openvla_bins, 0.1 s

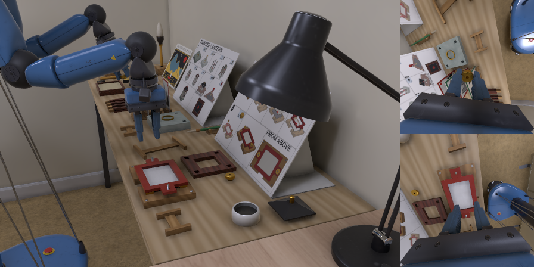R -134 2 1032, 3 93 38, -95 15 -29, 32. L -282 -216 1457, 37 86 34, -91 27 31, 26. Base. Camera 541, -3 -93 -37

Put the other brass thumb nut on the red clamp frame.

128 128 128 128 128 128 87 128 128 128 128 128 128 0 140 127 127
